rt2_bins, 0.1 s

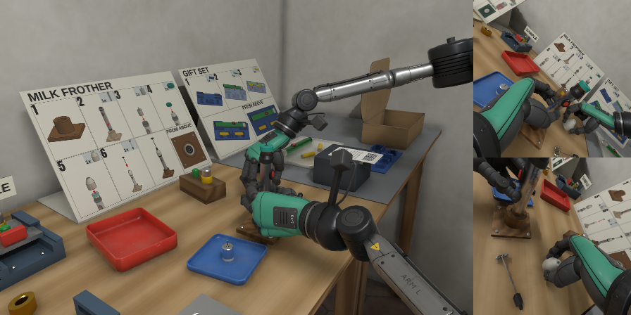R 606 -84 26, 0 0 -100, 57 82 -1, 24, tips 14 27 124, 24 65 125, 6 67 125, -10 43 56, -22 42 51. L 527 36 89, 63 -76 -17, -77 -64 0, 16, tips 15 -31 124, 25 -62 125, 7 -62 125, -10 -42 56, -22 -41 51. Base. Camera 196 570 383, 56 -75 -34, -81 -59 -2

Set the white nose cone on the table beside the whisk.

0 128 129 127 128 128 128 230 128 128 128 128 128 128 128 128 128 128 128 128 128 128 128 128 128 128 128 128 128 252 128 128 128 128 128 128 128 128 128 128 128 128 128 128 128 128 128 128
